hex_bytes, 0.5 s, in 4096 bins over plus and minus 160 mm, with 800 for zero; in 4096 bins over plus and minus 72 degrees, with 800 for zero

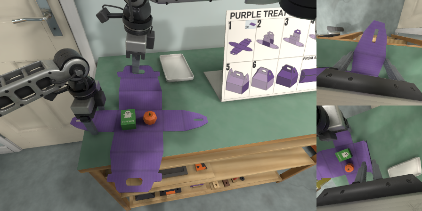R -69 272 409, -14 98 13, -2 -14 99, 16. L -203 412 312, 0 100 0, -2 0 100, 89. Base. Head -10 48. Camera 424, 0 74 67, 100 0 0

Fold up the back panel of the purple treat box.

81E6EA77481F802806DA48067F97F580080080045D800800800800800
